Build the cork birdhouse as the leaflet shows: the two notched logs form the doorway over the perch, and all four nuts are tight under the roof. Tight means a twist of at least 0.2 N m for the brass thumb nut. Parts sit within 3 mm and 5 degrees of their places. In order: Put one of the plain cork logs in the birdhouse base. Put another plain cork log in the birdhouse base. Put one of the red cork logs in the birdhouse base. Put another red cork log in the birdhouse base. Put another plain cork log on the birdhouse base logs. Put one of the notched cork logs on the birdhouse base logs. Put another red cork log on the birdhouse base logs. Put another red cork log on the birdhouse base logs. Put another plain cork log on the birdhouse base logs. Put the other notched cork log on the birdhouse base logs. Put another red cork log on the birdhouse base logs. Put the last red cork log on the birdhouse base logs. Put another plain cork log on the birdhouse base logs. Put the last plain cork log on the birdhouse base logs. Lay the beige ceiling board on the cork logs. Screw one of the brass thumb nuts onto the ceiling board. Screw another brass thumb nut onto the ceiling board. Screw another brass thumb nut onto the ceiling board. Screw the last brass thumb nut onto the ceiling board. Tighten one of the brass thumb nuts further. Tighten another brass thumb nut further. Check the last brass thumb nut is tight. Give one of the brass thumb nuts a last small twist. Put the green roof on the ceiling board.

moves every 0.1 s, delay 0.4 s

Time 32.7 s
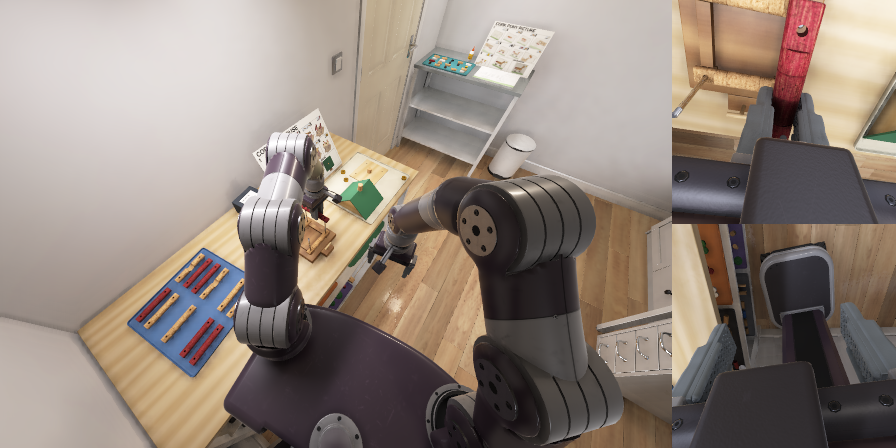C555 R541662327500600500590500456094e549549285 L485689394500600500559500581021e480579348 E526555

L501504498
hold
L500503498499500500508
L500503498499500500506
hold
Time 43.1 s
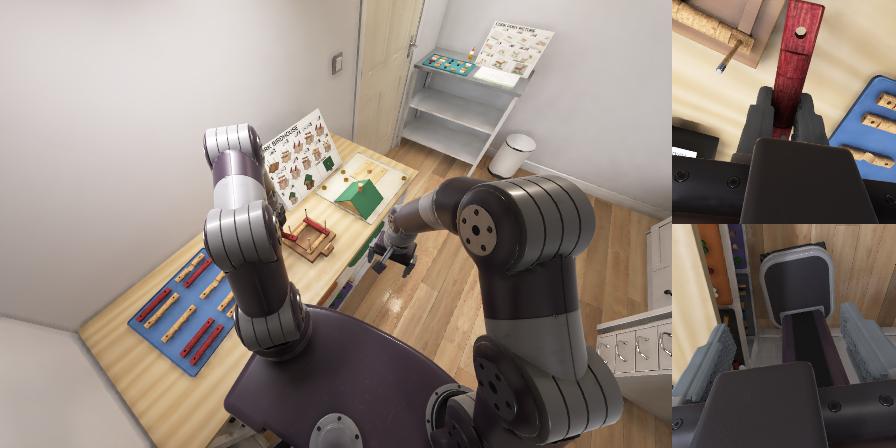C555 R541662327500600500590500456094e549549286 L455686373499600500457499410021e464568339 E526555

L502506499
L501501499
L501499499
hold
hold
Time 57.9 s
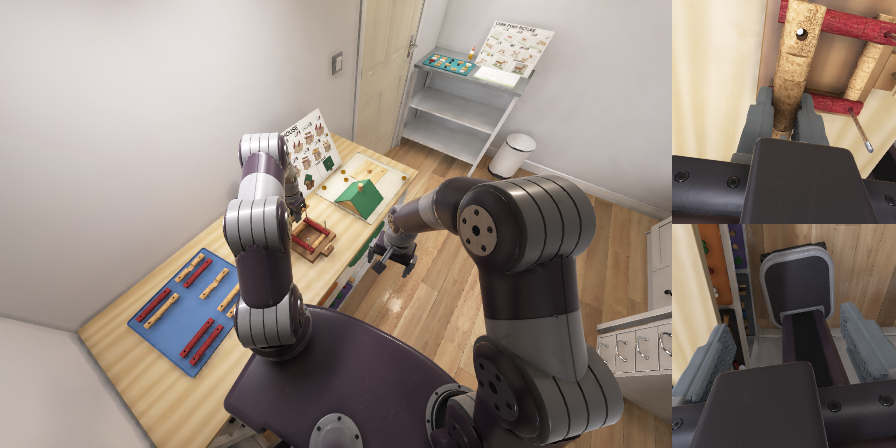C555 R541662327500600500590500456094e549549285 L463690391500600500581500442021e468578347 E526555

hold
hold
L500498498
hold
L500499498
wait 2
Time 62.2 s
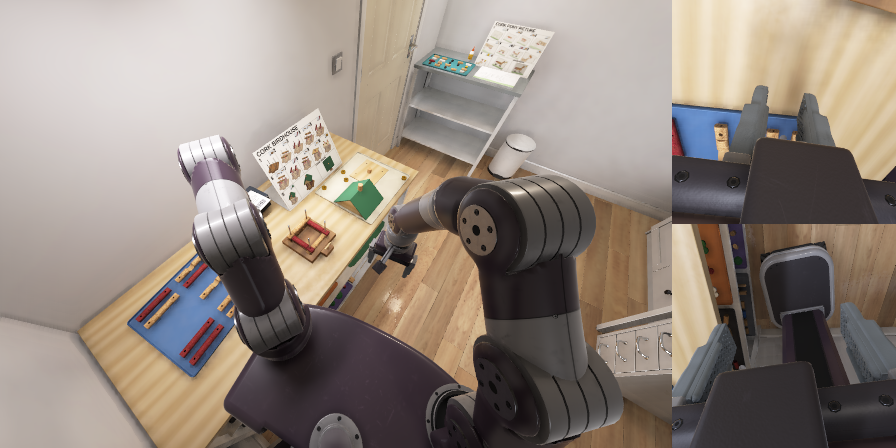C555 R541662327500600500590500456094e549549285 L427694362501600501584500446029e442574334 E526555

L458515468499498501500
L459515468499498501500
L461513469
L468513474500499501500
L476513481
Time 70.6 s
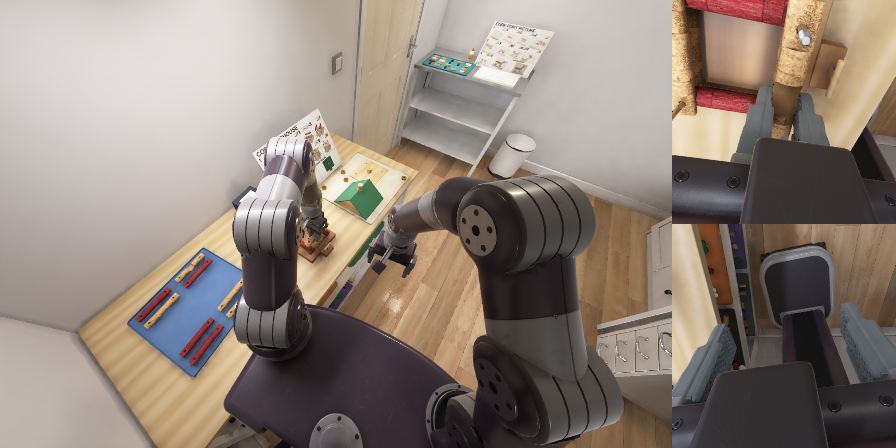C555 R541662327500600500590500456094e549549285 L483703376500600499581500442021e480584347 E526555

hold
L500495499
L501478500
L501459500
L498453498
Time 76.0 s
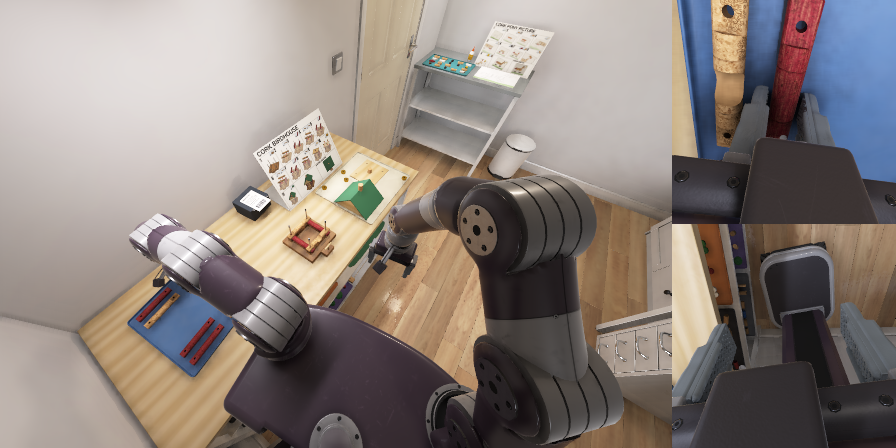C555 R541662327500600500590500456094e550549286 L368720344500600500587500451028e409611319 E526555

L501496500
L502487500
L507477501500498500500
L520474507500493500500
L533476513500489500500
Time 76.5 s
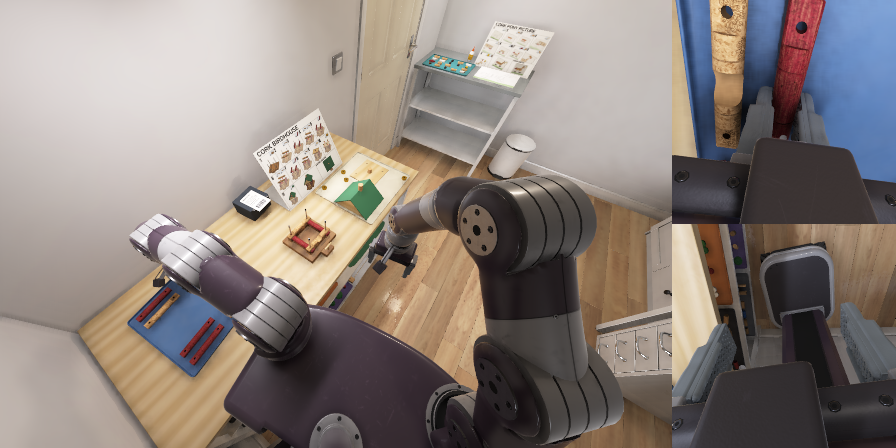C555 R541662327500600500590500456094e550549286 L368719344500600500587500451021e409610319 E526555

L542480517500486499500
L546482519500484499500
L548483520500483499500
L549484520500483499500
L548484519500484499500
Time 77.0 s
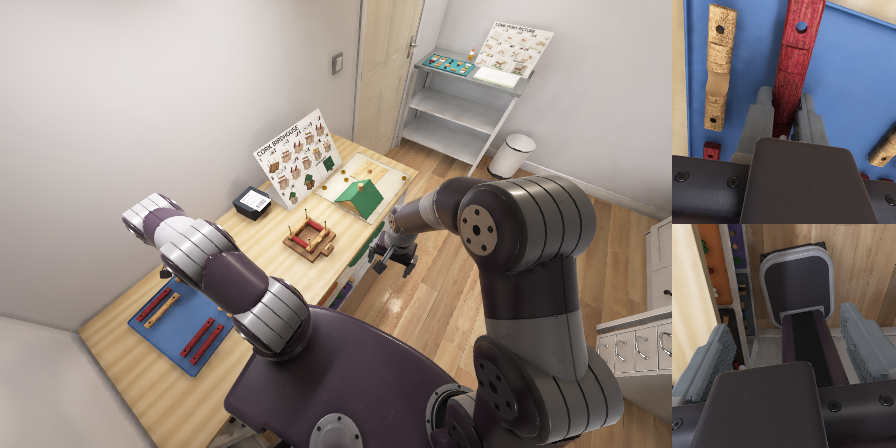C555 R541662327500600500590500456094e550549286 L381707349499600500594501465021e416594324 E526555

L548484519500484499500
L547484518500483499500
L546485517500483498500
L547484519500484498500
L547484519500484499500
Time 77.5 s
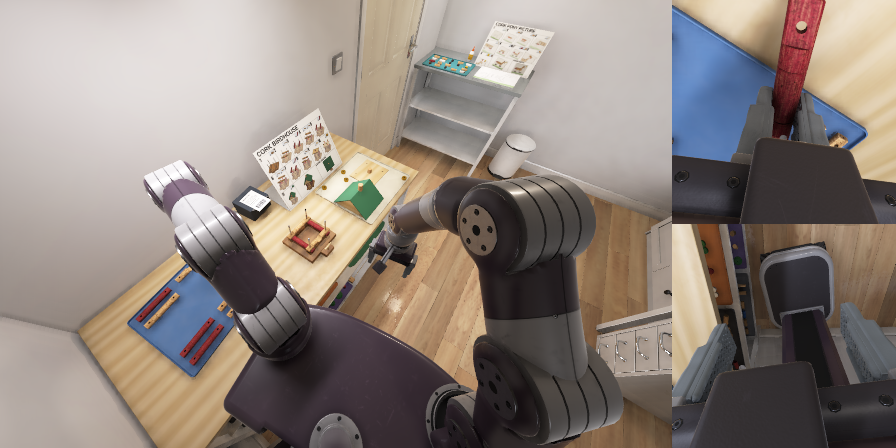C555 R541662327500600500590500456094e550549286 L407699361498600500600502496021e431582332 E526555

L547485519501483499500
L548486519501483499500
L548488520500483499500
L547491520500483499500
L547492520500483499500
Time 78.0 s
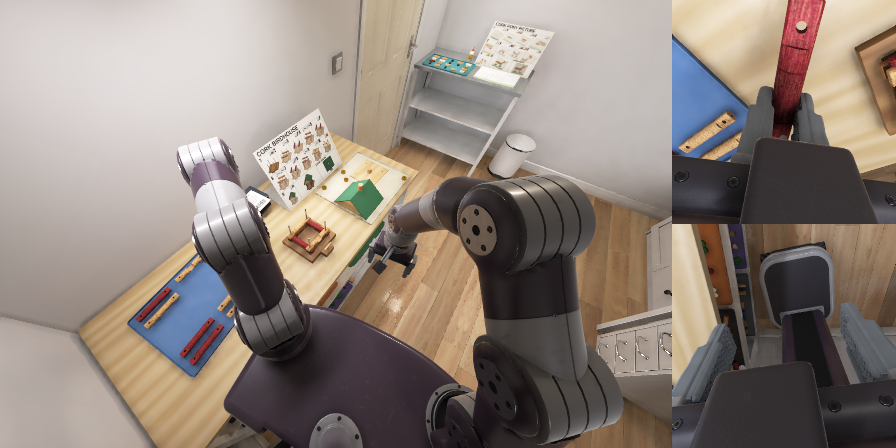C555 R541662327500600500590500456094e549549286 L429691370499600500597501525021e444575337 E526555

L547493519500483499500
L549494520501483499500
L551494521501483499500
L548496518500483499500
L543498517500484499500
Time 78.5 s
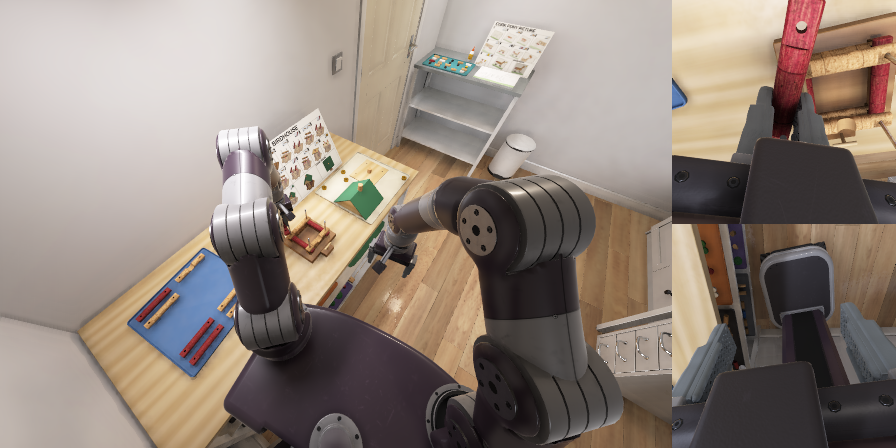C555 R541662327500600500590500456094e549549285 L457686383499600499582501557021e464572342 E526555

L534501514501488500500
L523504510501492500500
L513508504501495499500
L505510501
L501506499
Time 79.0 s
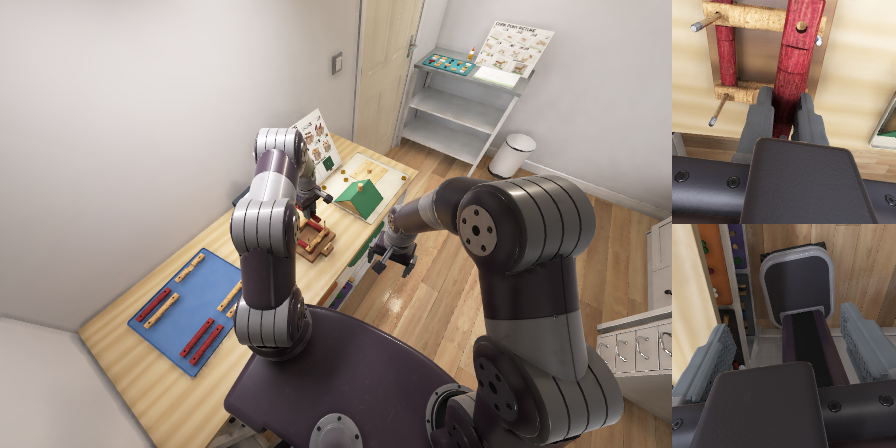C555 R541662327500600500590500456094e549549285 L479685393499600499563501578021e476575346 E526555

L500501499500500500500
hold
hold
L502499497
L503500497
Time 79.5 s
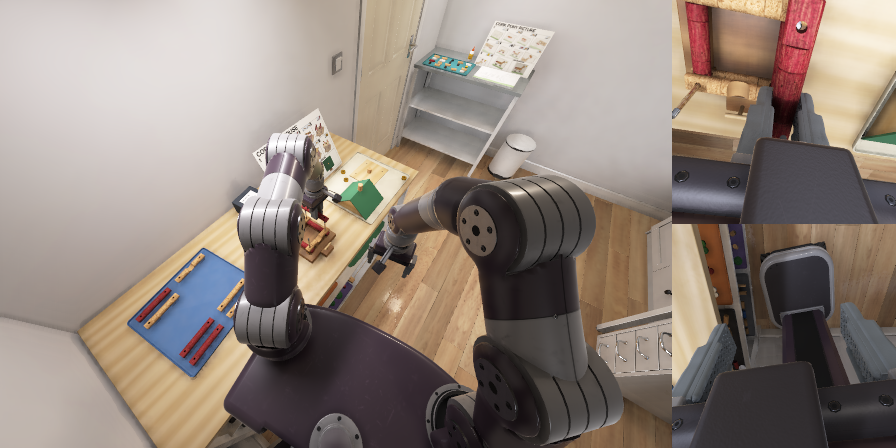C555 R541662327500600500590500456094e549549285 L484689395500600500558500581021e480579348 E526555

L502501497
L500501497
L500502498
L500502498
L500503498
L500503499
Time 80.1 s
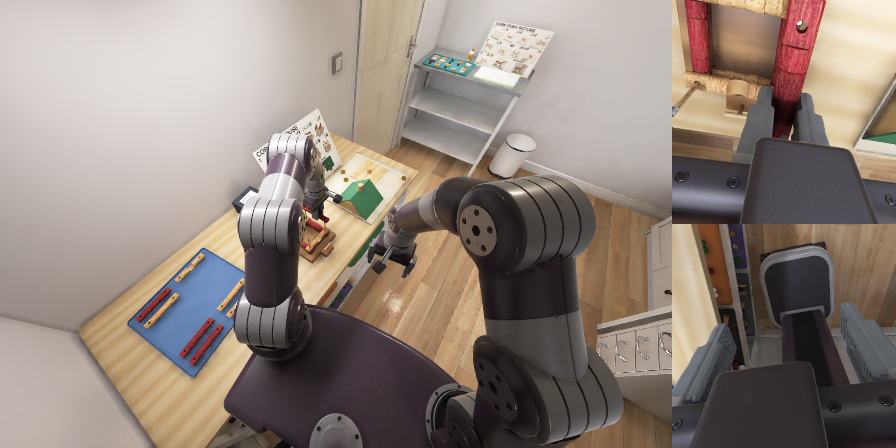C555 R541662327500600500590500456094e549549285 L485689394500600500558500581021e480580348 E526555

L500502499
hold
hold
hold
hold
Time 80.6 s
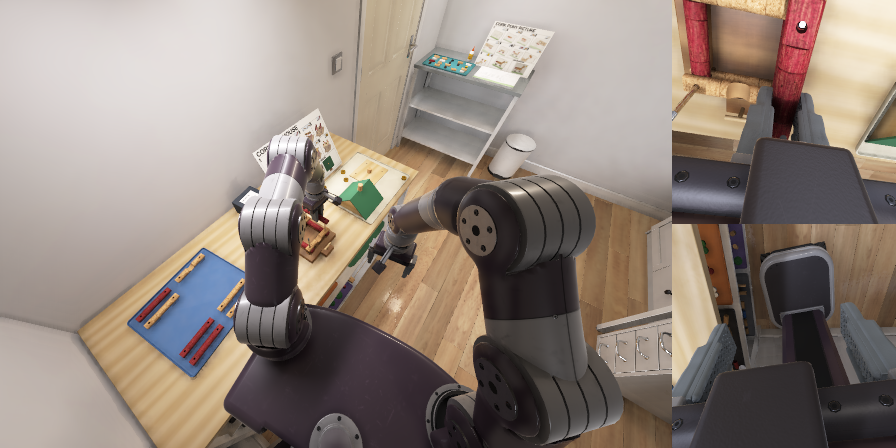C555 R541662327500600500590500456094e549549285 L485691394500600500558500581021e480581349 E526555

L501511499
L502523500
L502527500
L501525499
L501518499
L501512499501500500514
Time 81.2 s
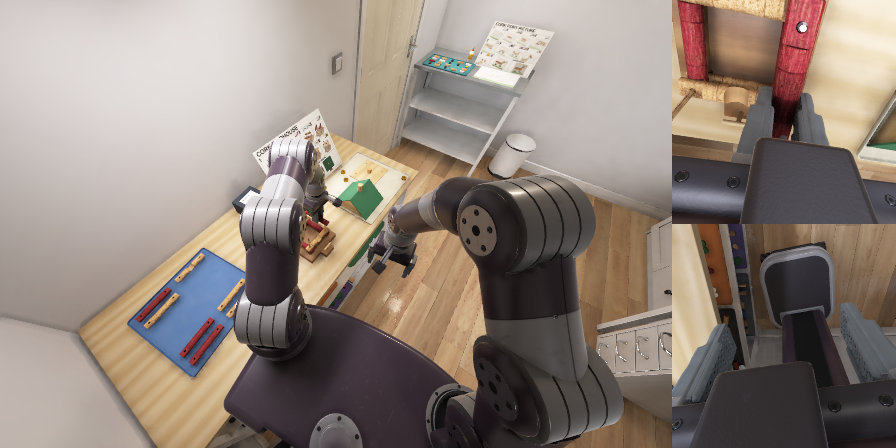C555 R541662327500600500590500456094e549549286 L485697394500600499558501581021e481586350 E526555

L501505499501500500509
hold
hold
L500495499
L499478499
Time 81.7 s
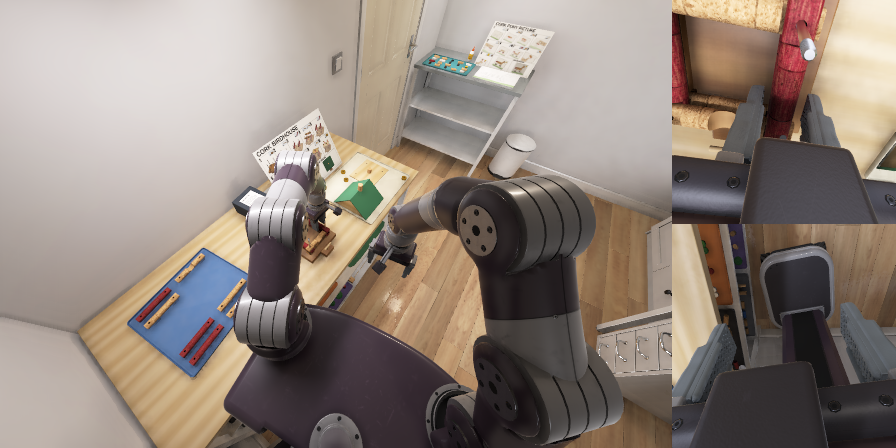C555 R541662327500600500590500456094e549549285 L485706394500600500558500581031e481593352 E526555

L498460499
L494455495500502500500
L487460491499504500500
L475472485499507501500
L463486479500510501503
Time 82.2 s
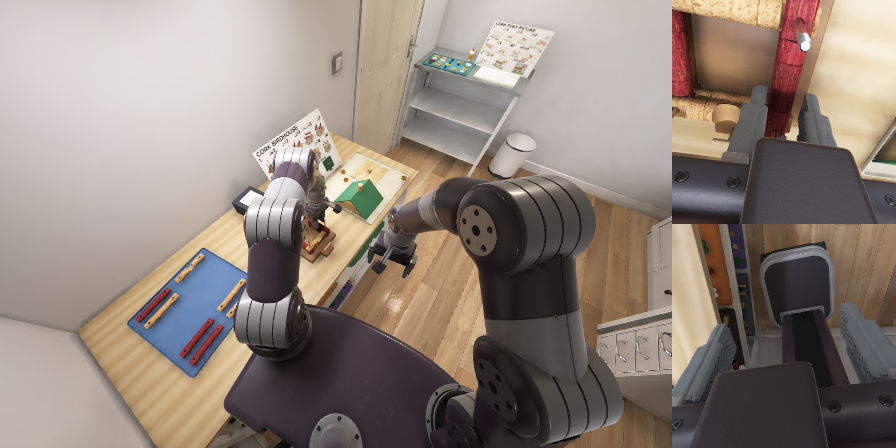C555 R541662327500600500590500456094e549549285 L484697394500600501558500581030e481586350 E526555

L455493475500512501500
L452497473500514501495
L452500471499514502500
L454501469499514502500
L454504469500514502500
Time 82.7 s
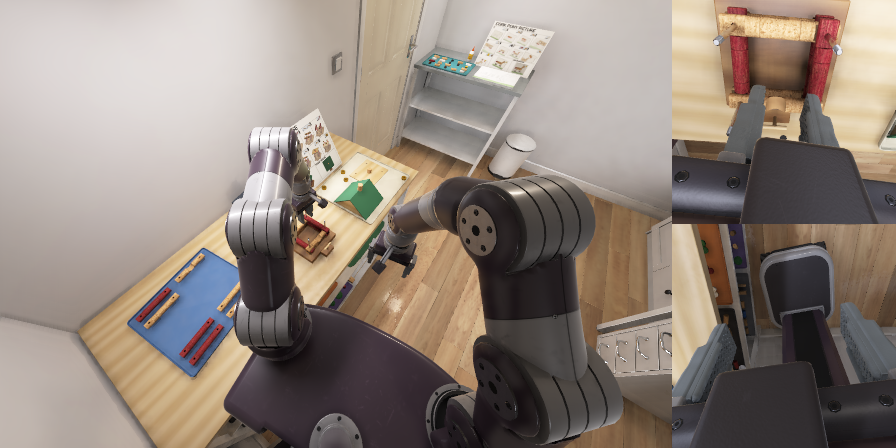C555 R541662327500600500590500456094e549549285 L469685386500600501570499571033e471572343 E526555

L452507471500514502500
L453508471500513502500
L453507471499513502500
L453508471499514502500
L453510471500514502500
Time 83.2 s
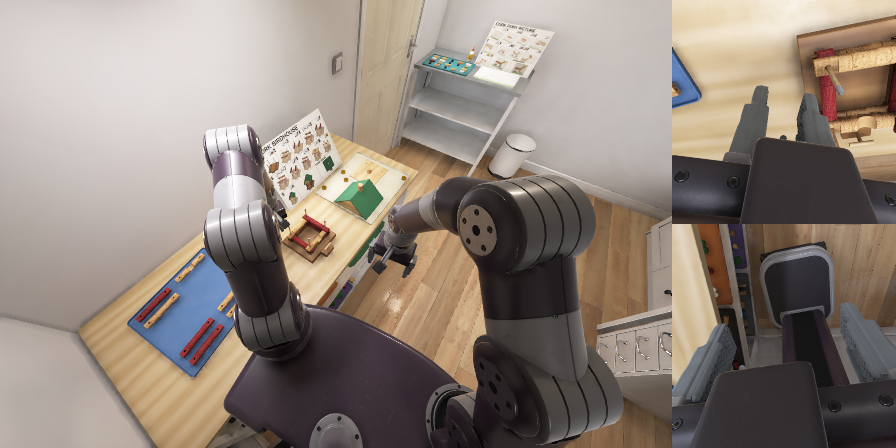C555 R541662327500600500590500456094e549549286 L442687371498600502587501550028e455569337 E526555

L454509471500514502500
L454508471500514502500
L453508471500513503500
L453508471499513503500
L452508471499514502500
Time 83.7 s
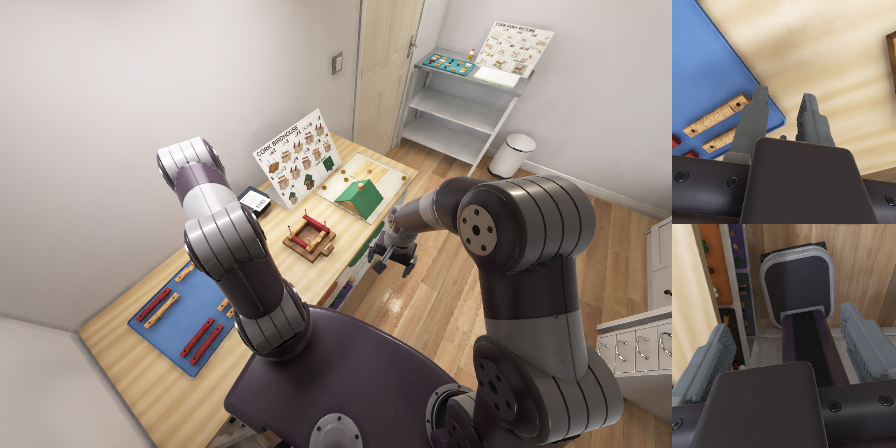C555 R541662327500600500590500456094e549549286 L417692356497600503597502525028e437572329 E526555

L451510471499514502500
L453510472499513503500
L452509472500513503500
L451509472500514502500
L450509471499514502500
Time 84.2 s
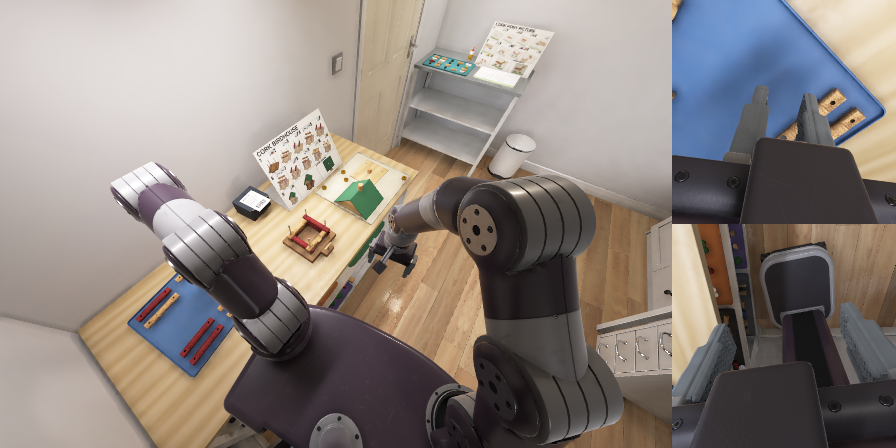C555 R541662327500600500590500456094e550549286 L391698341495600503600505499028e421579319 E526555

L452509472499513503500
L453509473499513503500
L452508474499514503500
L453508475500514503500
L461509479500511502500
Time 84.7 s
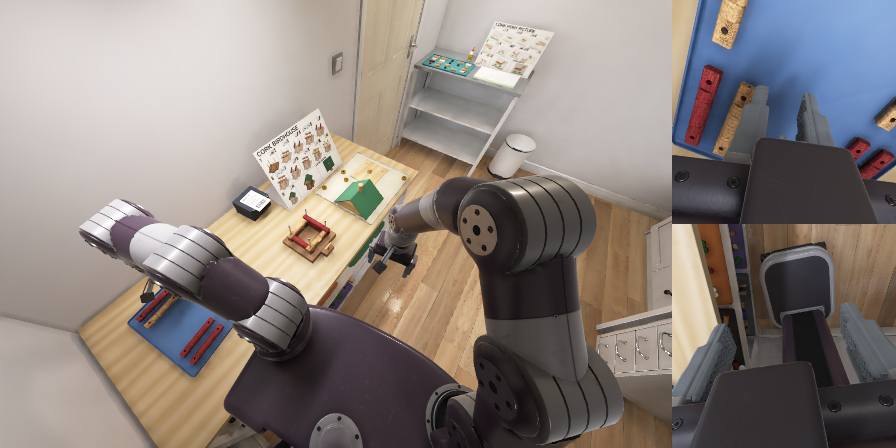C555 R541662327500600500590500456094e550549286 L364703326494600504596507474028e407591307 E526555

L471509483499508502500
L483511490499505502500
L493511496
L498506499
hold
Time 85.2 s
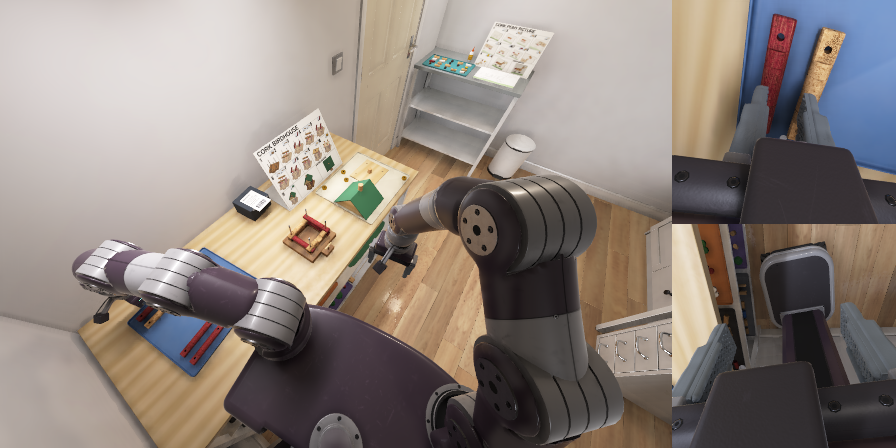C555 R541662327500600500590500456094e550549286 L342709314493600505588509453028e399608298 E526555

L501499499
hold
L501500500
L500506501
L499512502
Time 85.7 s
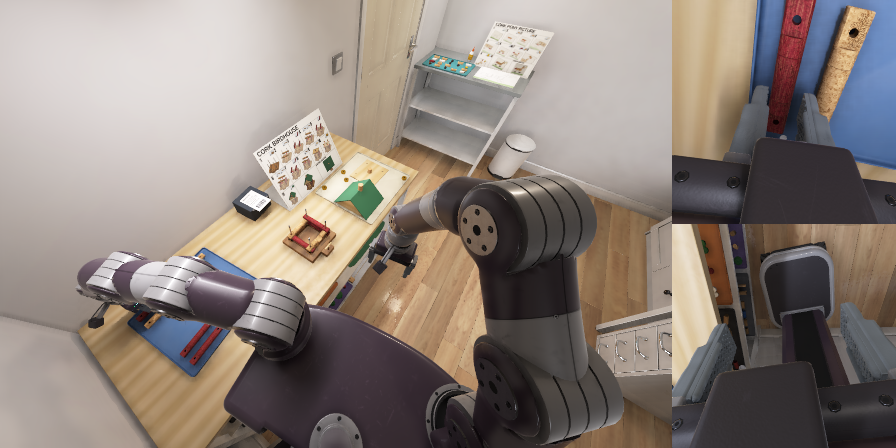C555 R541662327500600500590500456094e550549286 L339712313492600505587510451028e399613298 E526555

L499515501
L499514500
L500510499
L501504500
L501500500
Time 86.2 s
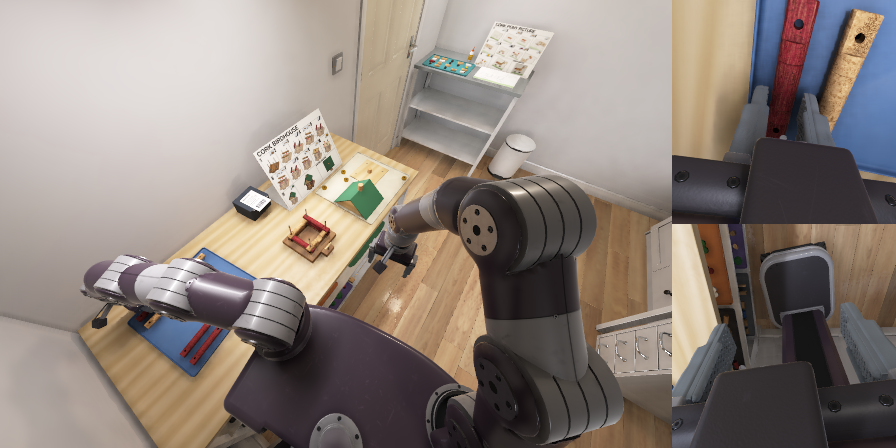C555 R541662327500600500590500456094e550549286 L339717314492600505587509451028e399619298 E526555

hold
hold
L501499500500500500491
hold
L501499499500500500497
hold
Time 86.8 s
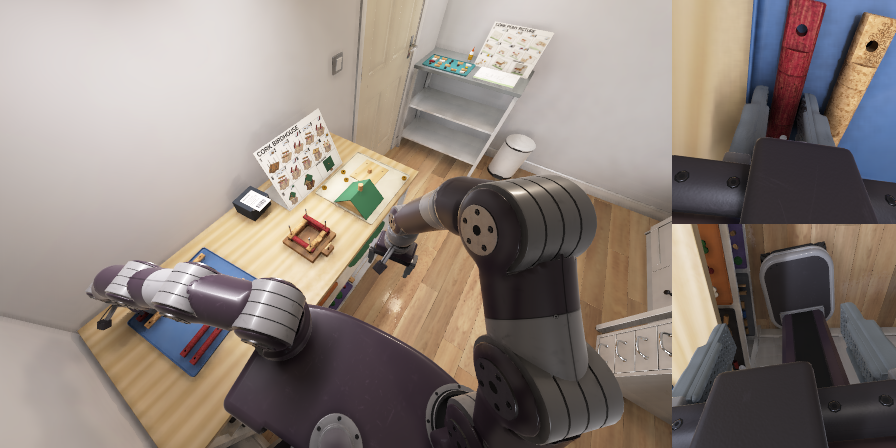C555 R541662327500600500590500456094e550549286 L338720314491600505587510451028e399623298 E526555

L502496500
L502486500
L504475501500502500500
L518473509500507500500
L533476517500513500500
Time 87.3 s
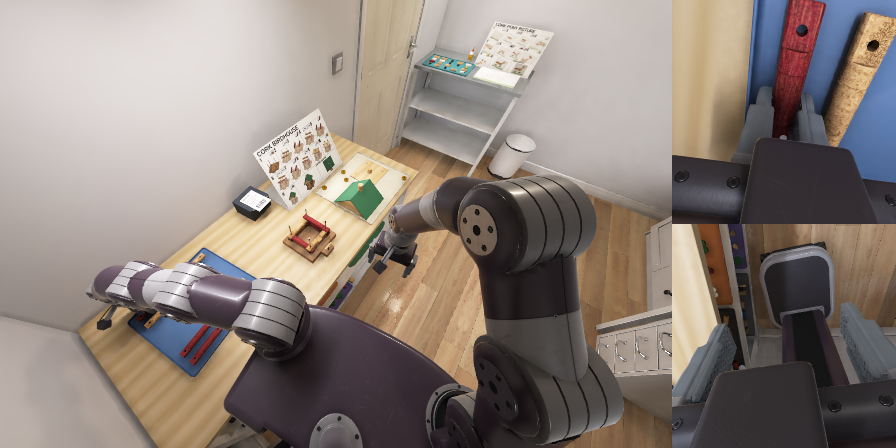C555 R541662327500600500590500456094e550549286 L338720314492600505587510451021e399623298 E526555

L543482520499516499500
L547487521499517498500
L548490522499518498500
L549491523499518499500
L548490524500518499500
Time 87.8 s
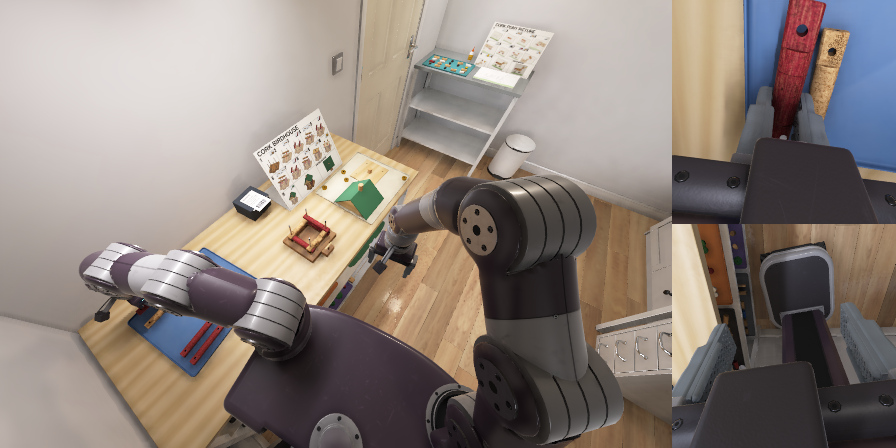C555 R541662327500600500590500456094e550549286 L348709319491599506579510440021e402601303 E526555

L547490524500518498500
L547490523499518498500
L548489523500518498500
L548487523500518499500
L549486523500518499500
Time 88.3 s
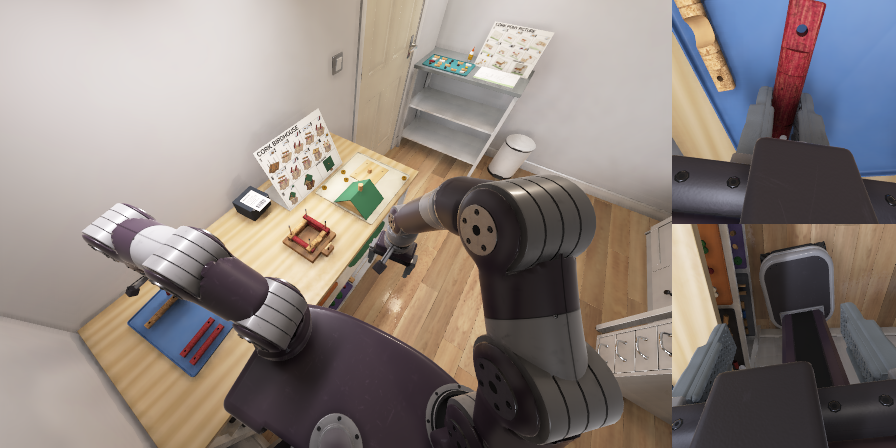C555 R541662327500600500590500456094e550549286 L371704331494600506558509419021e410589310 E526555

L549487524500518498500
L548489524501518498500
L547489524501518499500
L547489525501518499500
L548488523501518499500
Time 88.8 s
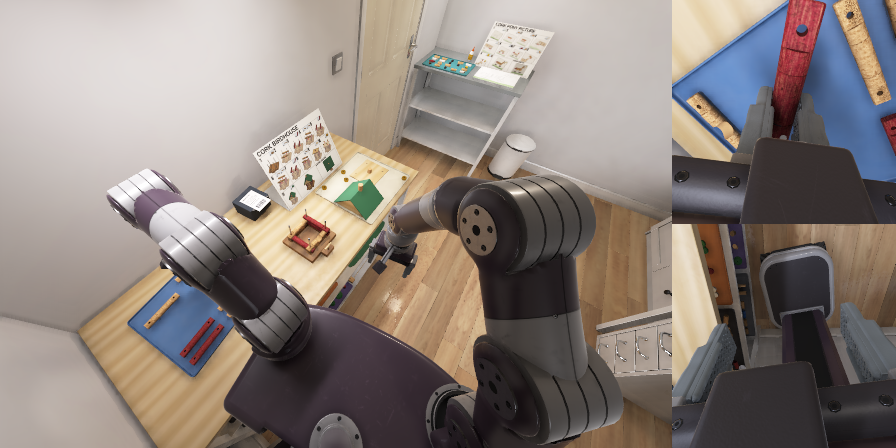C555 R541662327500600500590500456094e550549286 L399697345498600507524507403021e426577322 E526555

L548488521501518499500
L548489522501518498500
L548490523501518498500
L547489524501518499500
L547488524502518499500
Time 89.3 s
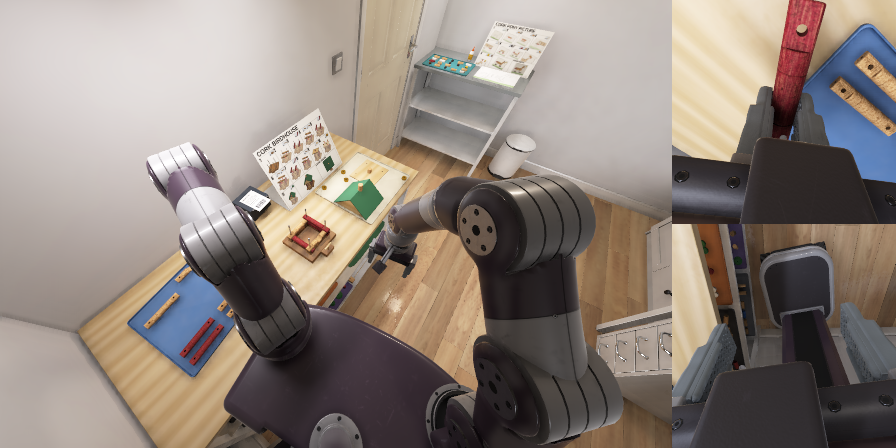C555 R541662327500600500590500456094e549549286 L425691358501600508490508401021e443570330 E526555

L546490523502517499500
L544493521501516499500
L535497516501513499500
L524501511502509499500
L513506505501505499500
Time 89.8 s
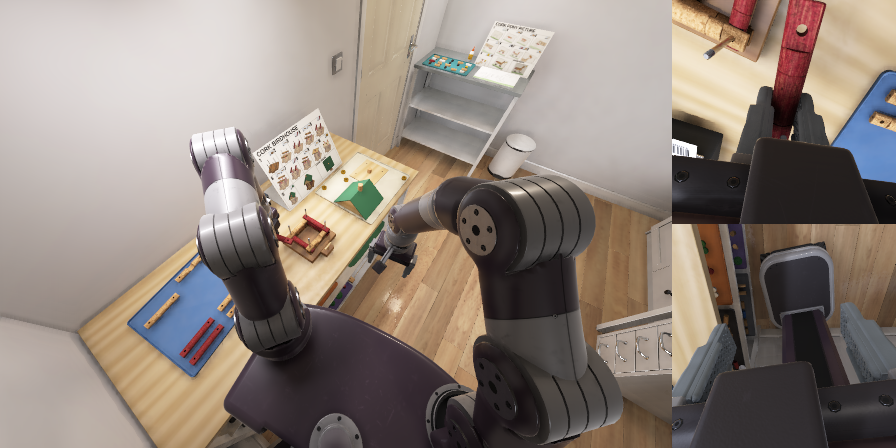C555 R541662327500600500590500456094e549549285 L451686371504600509458509410021e459567335 E526555

L505510501
hold
L501501500
L501499499
hold
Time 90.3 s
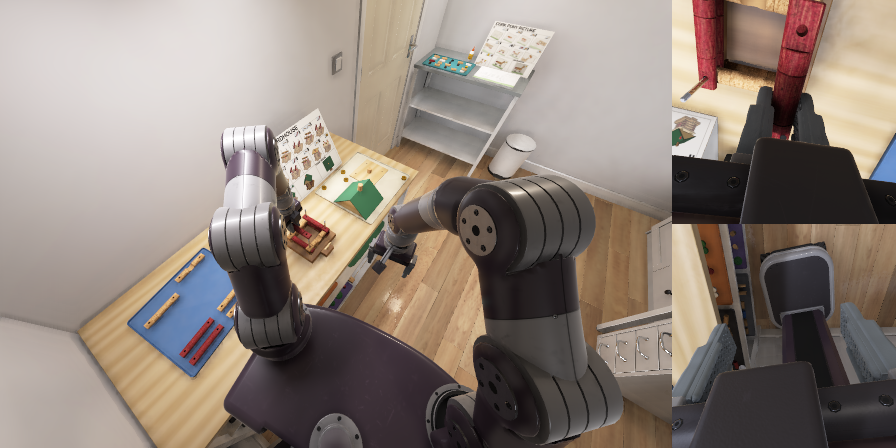C555 R541662327500600500590500456094e549549285 L464687378506599509442510419021e465570339 E526555

hold
hold
L501500499495501503500
L501501498491501506500
L501502498494500505500
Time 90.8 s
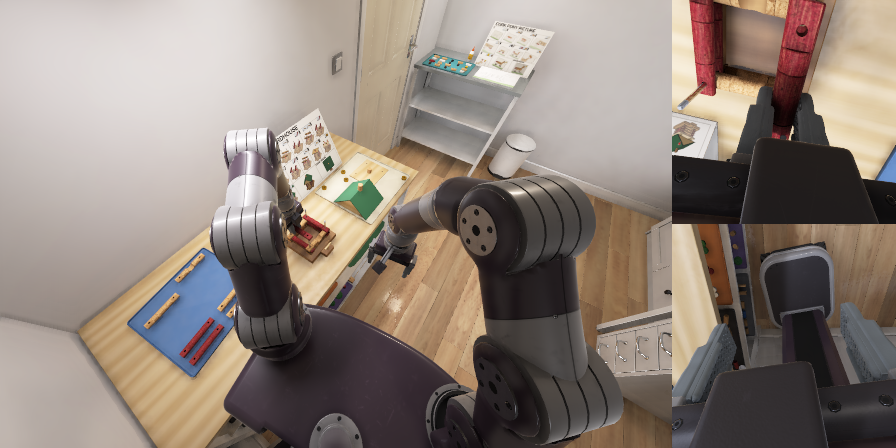C555 R541662327500600500590500456094e549549286 L464689378506599509442511419021e466571339 E526555

L501503498
L500503498
L500503498
L500504498
L501504498
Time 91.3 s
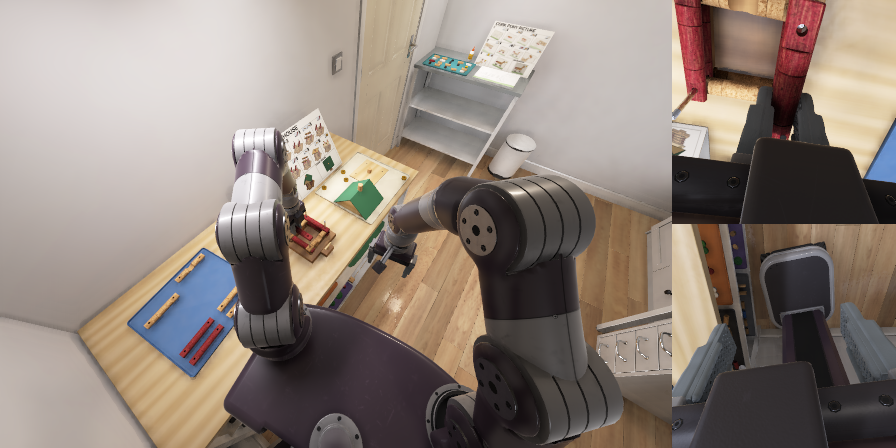C555 R541662327500600500590500456094e549549285 L465690378500600500441500419021e468573342 E526555

L501502498
hold
hold
hold
hold
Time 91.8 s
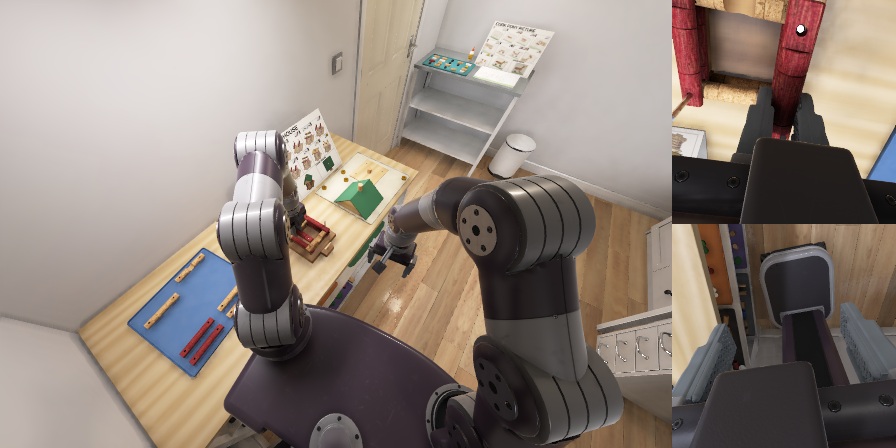C555 R541662327500600500590500456094e549549285 L465692378500600500442500419021e468574343 E526555

L501512499
L501524499
L502526499
L502523499
L501518499
L500512499500500500514
L500506499500500500509
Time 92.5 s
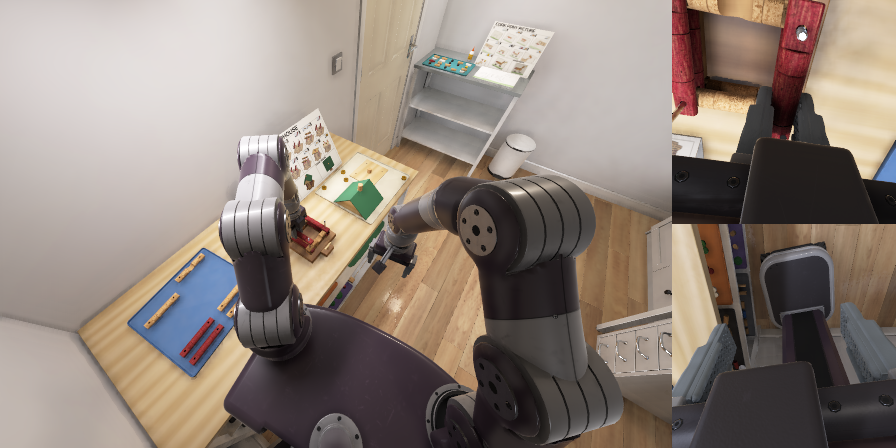C555 R541662327500600500590500456094e549549286 L465699378500600500441500419021e468581346 E526555

hold
hold
L500495499
L500477499
L499459499
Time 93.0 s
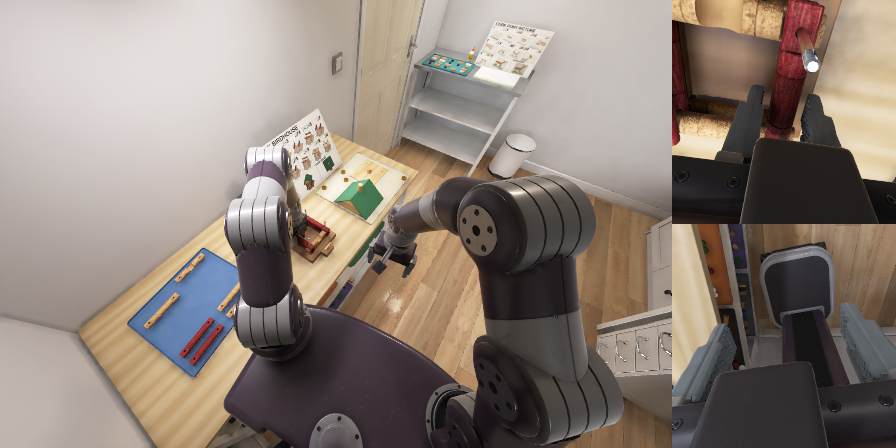C555 R541662327500600500590500456094e549549285 L465707378500600499442500419031e468587348 E526555

L497454496500499500500
L492459493500496500500
L479473485499491500500
L466488477499486500503
L458499474499483500500
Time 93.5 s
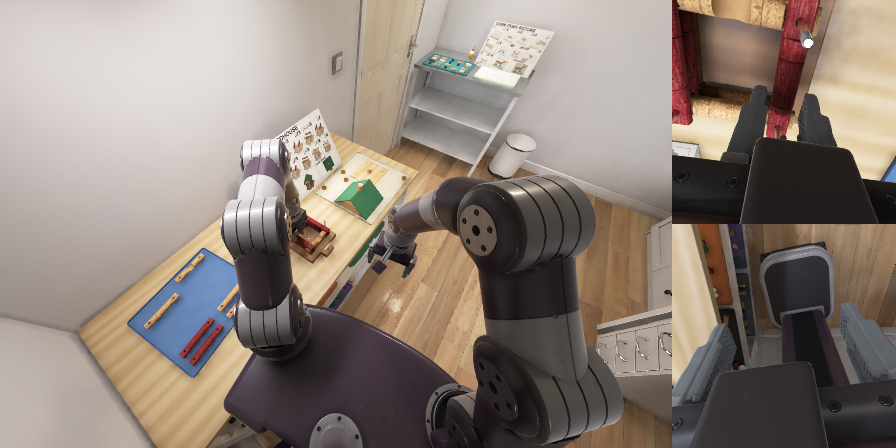C555 R541662327500600500590500456094e549549285 L464695378500600501442501419031e468575342 E526555

L455505473499482500495
L455507472500481501500
L457508470500481501500
L457509470499481501500
L455509471499481501500
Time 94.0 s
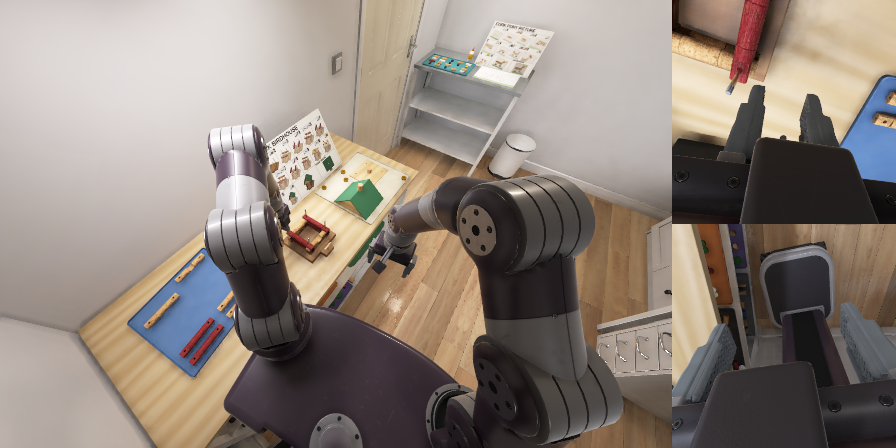C555 R541662327500600500590500456094e549549286 L448687368501600500462501407034e455568335 E526555

L454509472500481501500
L453509472500481501500
L455509471499481501500
L455508471499481501500
L455508471500481501500
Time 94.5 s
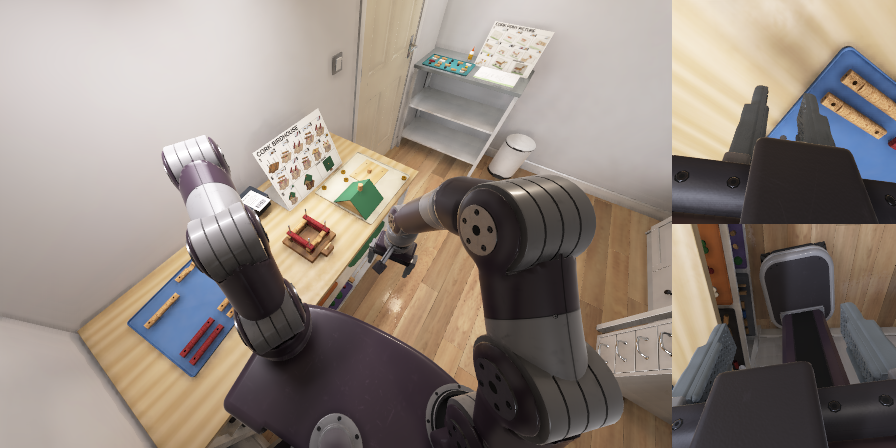C555 R541662327500600500590500456094e549549286 L423692354501600501497501400029e438572328 E526555

L455508471500481501500
L455507471499481501500
L455507471499481501500
L456508471499481501500
L456509472500482501500
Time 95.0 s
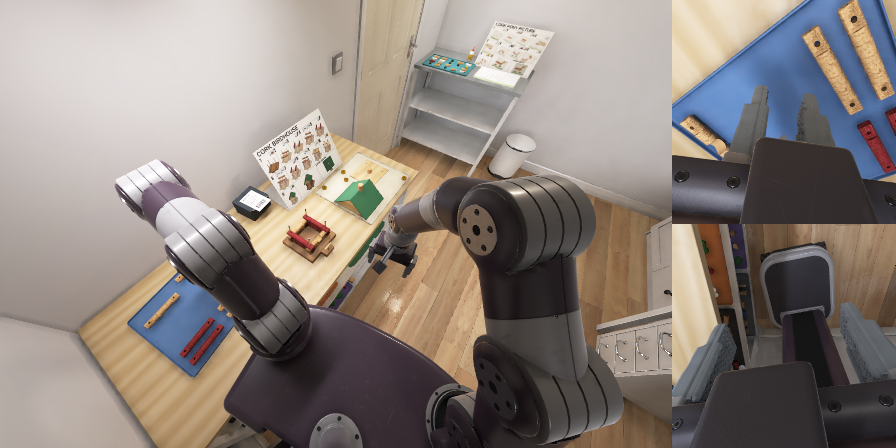C555 R541662327500600500590500456094e550549286 L398697338501600501533501406029e421578318 E526555

L455509473500482501500
L455508472499481501500
L456509472499481501500
L458511474500482501500
L466511478500485501500
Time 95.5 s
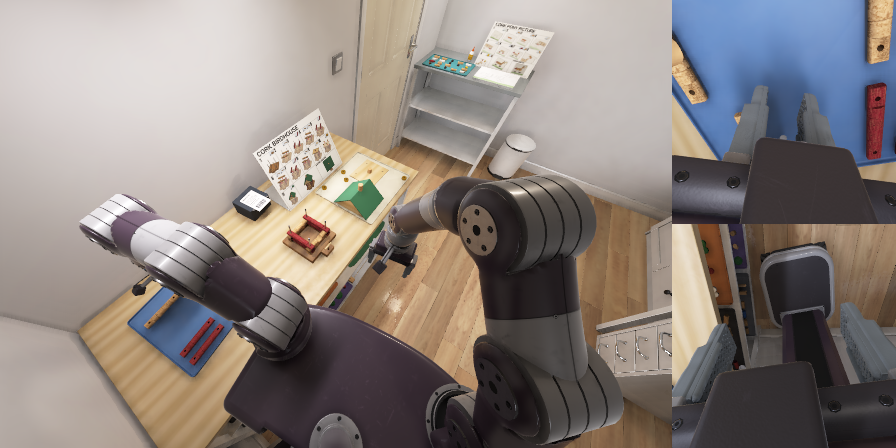C555 R541662327500600500590500456094e550549286 L373702324501600501564500423029e408589306 E526555

L474511483500489501500
L484512490500493501500
L493511495
L498506498
hold
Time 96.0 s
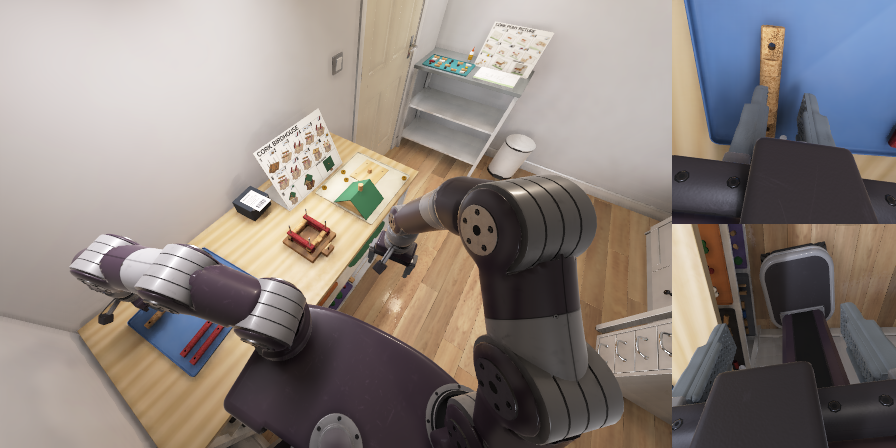C555 R541662327500600500590500456094e550549286 L352708311501600501585500447029e400604298 E526555

hold
hold
L501506499
L500512499
L500514498
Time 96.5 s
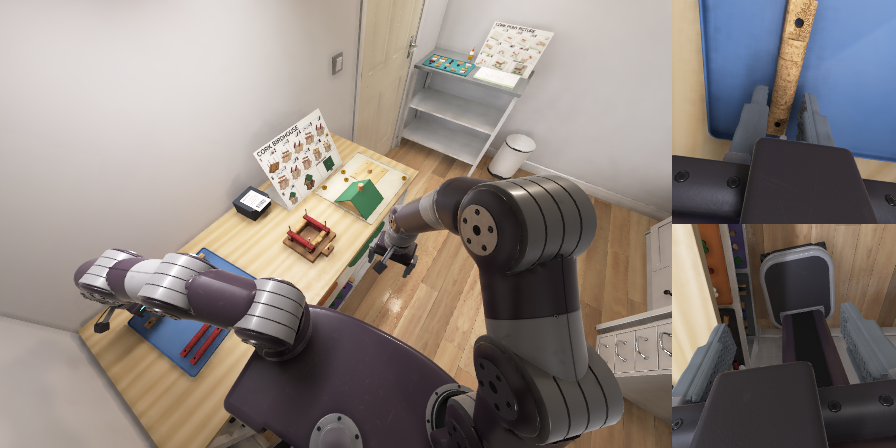C555 R541662327500600500590500456094e550549286 L348712309500600501587500451029e399609297 E526555

L501514498
L501509499
L502503500
L501500500
hold
